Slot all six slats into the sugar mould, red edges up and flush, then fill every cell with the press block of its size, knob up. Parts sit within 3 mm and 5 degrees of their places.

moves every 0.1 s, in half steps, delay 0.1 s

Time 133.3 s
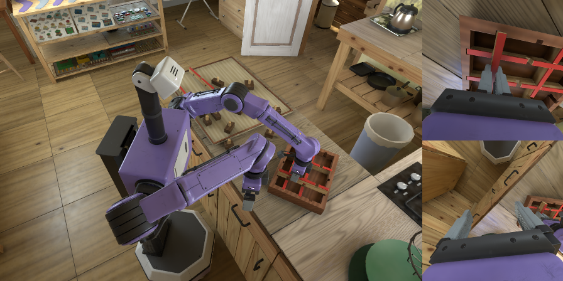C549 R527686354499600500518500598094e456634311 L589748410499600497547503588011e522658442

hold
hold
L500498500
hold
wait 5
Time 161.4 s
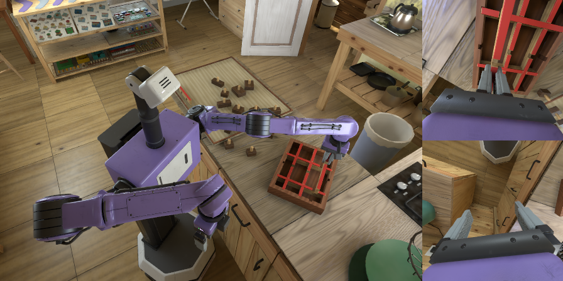C549 R498686325499600501555500584094e416634312 L624733420502600499412502547011e542668416

hold
hold
hold
hold
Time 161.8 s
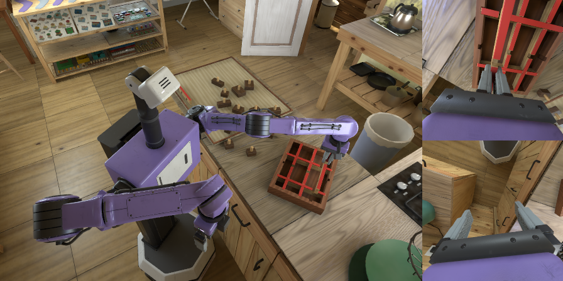C549 R498686324499600501555500584094e416634312 L624733420502600499412502547011e542668416

hold
hold
hold
hold
hold
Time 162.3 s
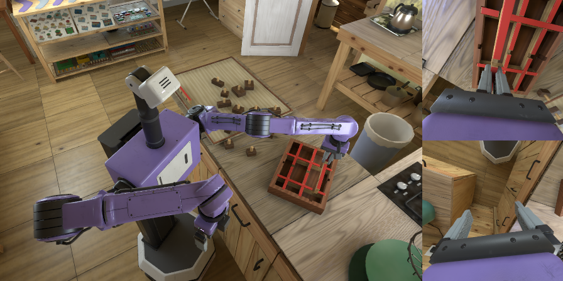C549 R498686325499600501555500584094e416634312 L624733420502600499412502547011e542668416

L498504501
L497512502
L494520502
L493526505
L495530503
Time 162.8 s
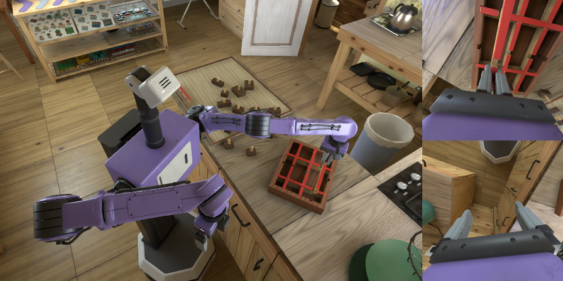C549 R498686325499600501555500584094e416634312 L624734420502600499412502547011e542668416

L497532502
L498534501
L500532500
L500526500
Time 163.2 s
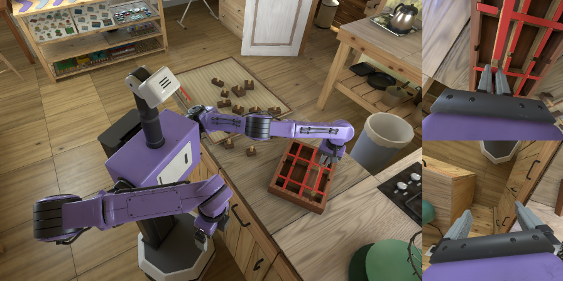C549 R498686325499600501555500584094e416634312 L623740420502600499412502547011e542670414

L500520500
hold
hold
hold
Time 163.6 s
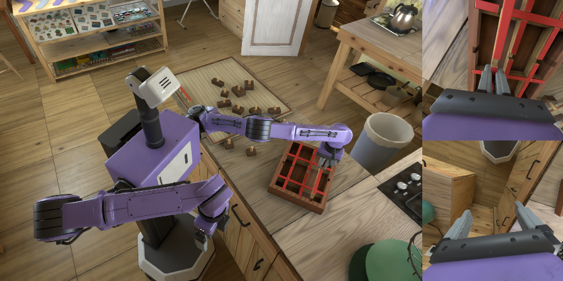C549 R498686325499600501555500584094e416634312 L623744420502600499412502547011e543671414

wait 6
L500502500
L500504500
L501508502
L501508502
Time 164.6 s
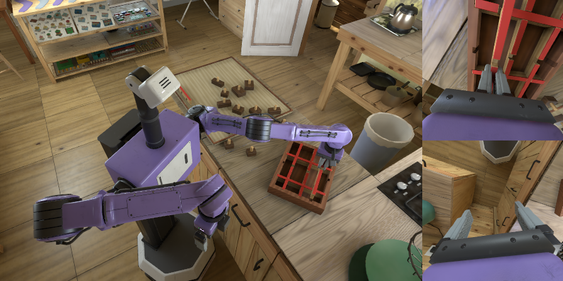C549 R498686325499600501555500584094e416634312 L623745420502600499412502547011e543672414

L501510502
L500510500
L500510500
hold
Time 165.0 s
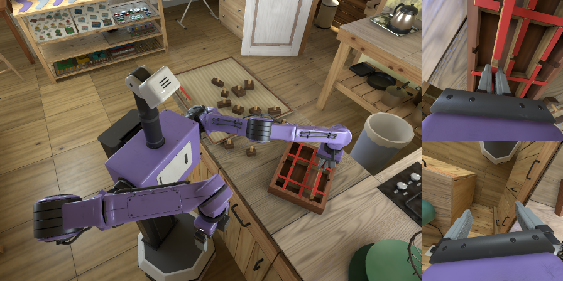C549 R498686325499600501555500584094e416634312 L624746421502600499412502547011e543673414

L500504500
hold
hold
hold
hold
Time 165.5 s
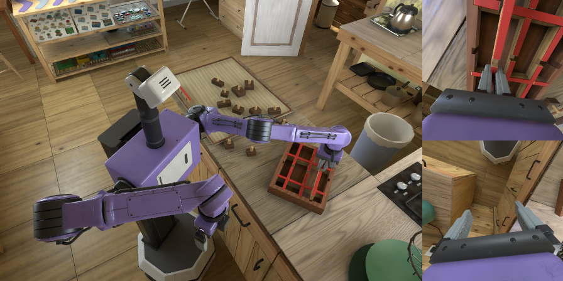C549 R498686325499600501555500584094e416634312 L624747421502600499412502547011e543673414

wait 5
L502500499
L502504499
L502506499
L500508500
L500506500
hold
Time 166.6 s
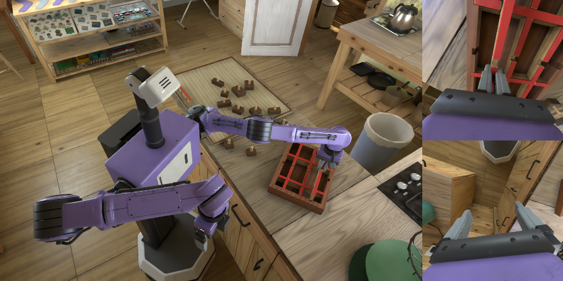C549 R498686325499600501555500584094e416634312 L624748420502600499412502547011e544674414

L500502500
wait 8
L500500500
L500502500
L500506500
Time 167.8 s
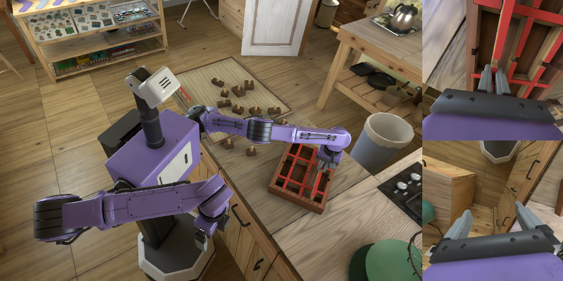C549 R498686325499600501555500584094e416634312 L624749420502600499412502547011e544674414

L500506500
L500506500
L500506500
hold
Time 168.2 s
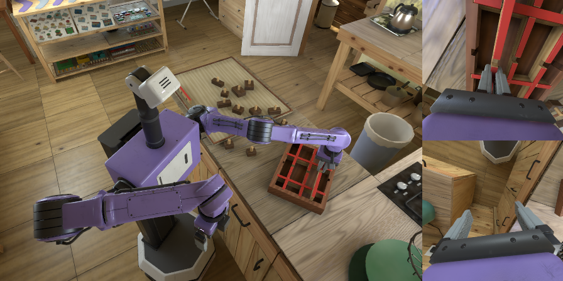C549 R498686325499600501555500584094e416634312 L624750420502600499412502547011e544675415

L500504500
hold
hold
hold
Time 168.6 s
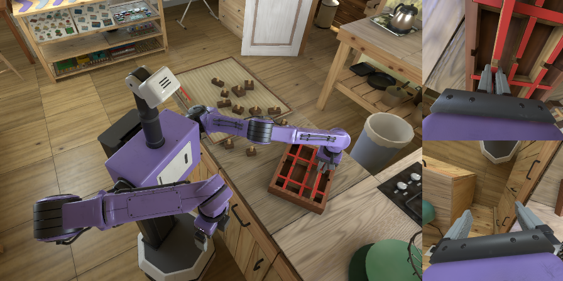C549 R498686325499600501555500584094e416634312 L624751420502600499412502547011e544675415

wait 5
L497500500
L497502500e497506492
L497504500
L500506500
L500506500
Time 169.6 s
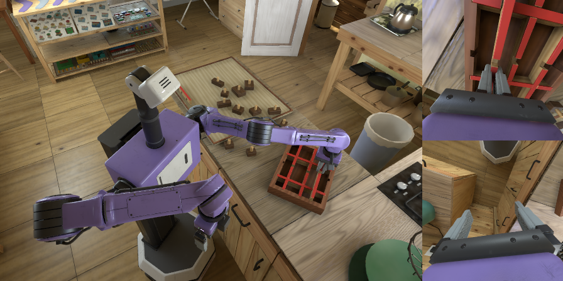C549 R498686325499600501555500584094e416634312 L624752420502600499412502547011e544676414

L500506500
L500506500
L500506500
L500504500
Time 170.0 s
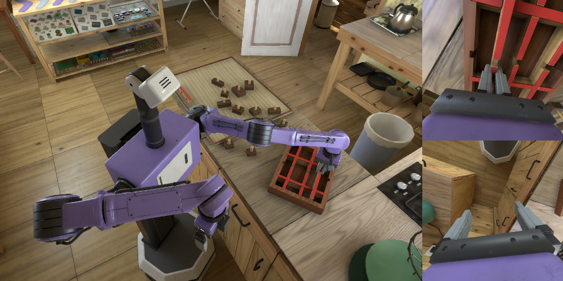C549 R498686325499600501555500584094e416634312 L624753420502600499412502547011e544676414

L498502501
hold
hold
hold
hold
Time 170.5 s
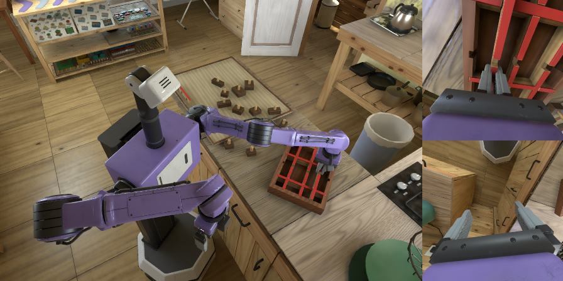C549 R498686325499600501555500584094e416634312 L624753420502600499412502547011e544677413

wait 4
L499502498
hold
L499504498
L500504500
L500506500
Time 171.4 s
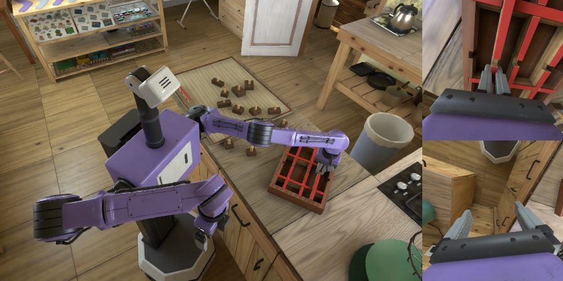C549 R498686325499600501555500584094e416634312 L624754420502600499412502547011e544677413

L500506500
L498506501
L498504501
hold
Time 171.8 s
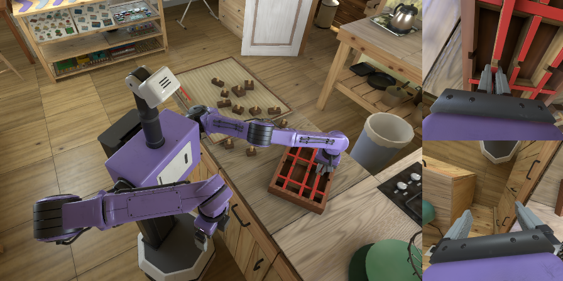C549 R498686325499600501555500584094e416634312 L624755420502600499412502547011e545677414

hold
hold
L500500500
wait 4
L500500500
L499502498
L499506498
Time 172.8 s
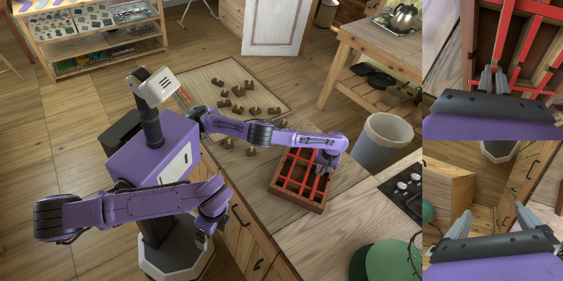C549 R498686325499600501555500584094e416634312 L624755420502600499412502547011e545678413

L499510498
L499512498
L499510498
L500508500
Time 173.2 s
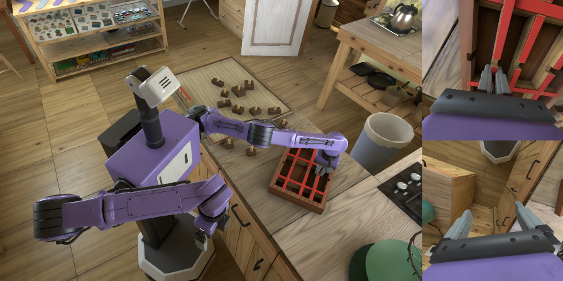C549 R498686325499600501555500584094e416634312 L624757420502600499412502547011e545678413

L500508500
hold
hold
hold
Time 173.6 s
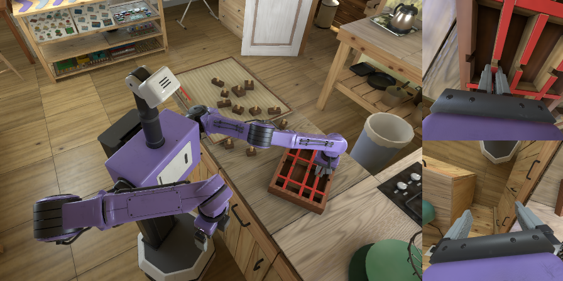C549 R498686325499600501555500584094e416634312 L624758420502600499412502547011e545679414

L500500500500498500519
hold
hold
hold
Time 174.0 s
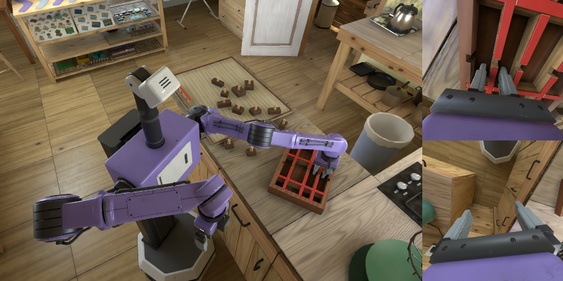C549 R498686325499600501555500584094e416634312 L624759420502600499411502546030e545679414

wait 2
L498478501
L498454501
L493422500
L483406500500498500500e474450491
L456406497500492500500
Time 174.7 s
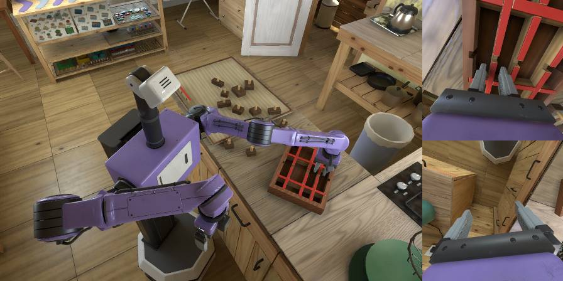C549 R498686325499600501555500584094e416634312 L624752420502600499411502546030e544675414

L429416494500486500500
L414424493500484500500e420418466
L411428492500484500500e420412484
L423440496501486502500e431420500
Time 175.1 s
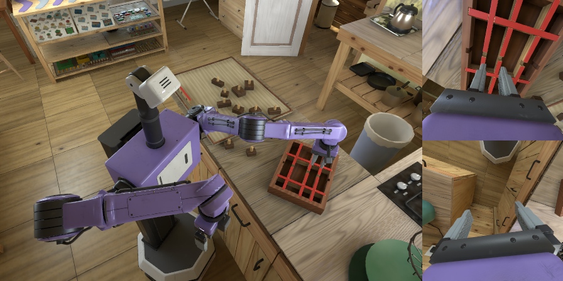C549 R498686325499600501555500584094e416634312 L614737420503600499409503541030e534664408

L442456497501490502500e449438507
L467476499
L484490499500496503500
L496500498
